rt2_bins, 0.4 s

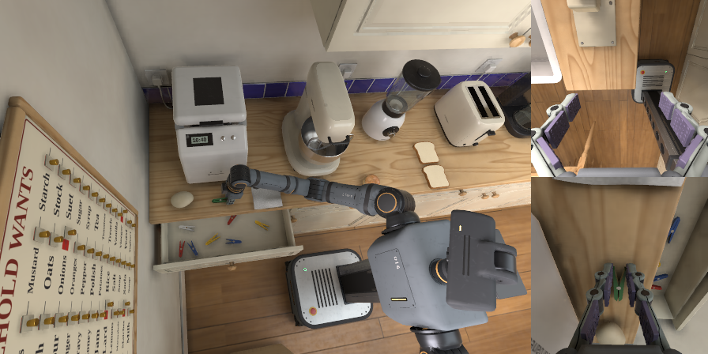R 577 -394 921, 16 0 -99, -2 100 -1, 19. L 402 337 1118, 0 0 -100, 0 -100 0, 106. Camera 618 -13 2055, -16 -37 -91, -98 15 12

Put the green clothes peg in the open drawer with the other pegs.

0 128 128 128 128 128 128 255 128 128 128 128 128 128 0
